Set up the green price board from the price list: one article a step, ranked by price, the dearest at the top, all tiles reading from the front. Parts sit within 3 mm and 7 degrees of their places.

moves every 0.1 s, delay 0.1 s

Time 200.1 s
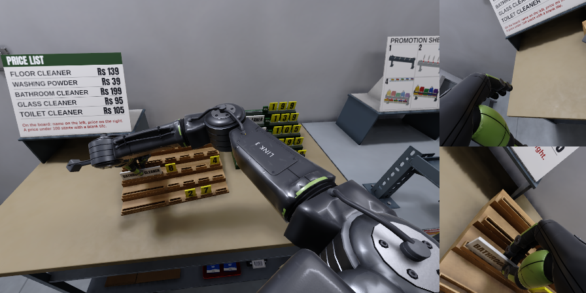C540 R428620358514598510476494597003t515536625i524553626m506554626r490541566l478539559e504559333 L381561274500600499558499419096t515512623i521394624m504394625r487393622l472396602e374550191 E464540

R501498500t501513496i499498498m499495498r500500497
R501488500t501511497l501500497
R502477501i499496498r500500497
R508468510t501509497i499495498r500500497l500500498
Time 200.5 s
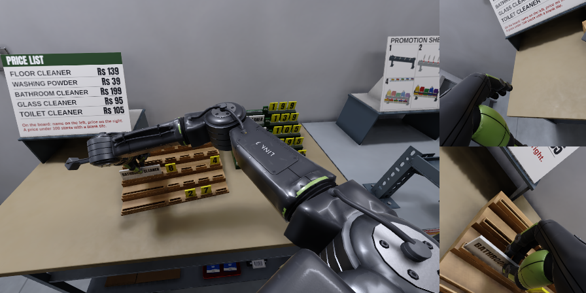C540 R428617358514599510476494597001t515538624i524554625m506554625r490540563l479539557e504559333 L381562274501600499558499419096t515512623i521394624m504394625r487393622l472396602e374550191 E464540

R517464521l500500498
R531464532500501500500r500500497l500500498e527479511
R543468537
R552473539499502500500r500501497l500501498
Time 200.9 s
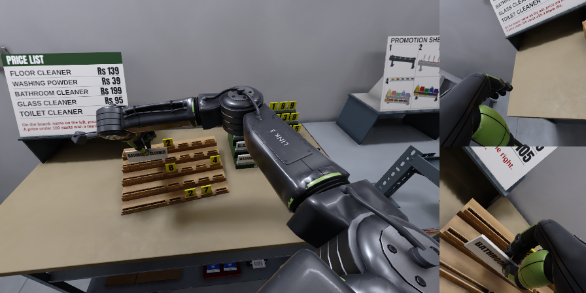C540 R438603368514598510476493597001t515538624i524554625m506554625r490540560l479539554e512550337 L381561274501600499558499419096t515512623i521394624m504394625r487393622l472396602e374550191 E464540

R556475538500503500500
R558479536e548492508
R558480535500502500500m500495497r500501498l500501498e548491504
R560482536500502500500e548494501
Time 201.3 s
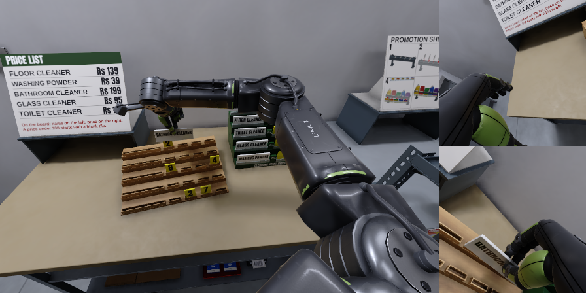C540 R458594382515598510479494598001t515538624i524554625m506554625r490541558l479540553e533546341 L381561274500600499558499419096t515512623i521394624m504394625r487393622l472396602e373550191 E464540

R561485535500503499500e545499498
R561486535m500495498r499501499l500501500e542500496
R563488536500502500500e540500494
R562489537500503500500
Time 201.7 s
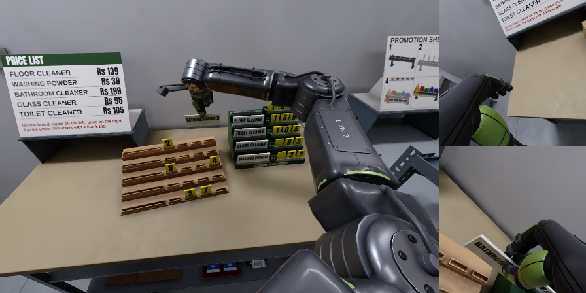C540 R483588397515598509482494598001t515538624i524554625m506554625r490542556l478541551e553545341 L381561274500600499558499419096t515512623i521394624m504394625r487393622l472396602e373550191 E464540

R560491536500503500500
R555493534500502500500
R549496531
R542498527501501500500
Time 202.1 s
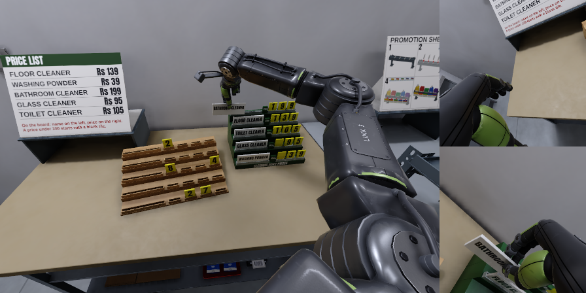C540 R508585413515599508485495599001t515538624i524554625m506554625r490543556l478542551e565547338 L381561274500600499558499419096t515512623i521394624m504394625r487393622l472396602e373550191 E464540

R537499524501502500500e506500498
R529500519
R522500514
R514502509
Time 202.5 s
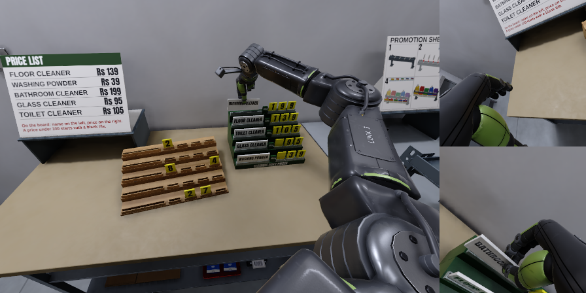C540 R524585423515599507487494599001t515538624i524554625m506554625r490543556l478542551e569547336 L381561274500600499558499419096t515512623i521394624m504394625r487393622l472396602e373550191 E464540

R509502506
hold
hold
hold
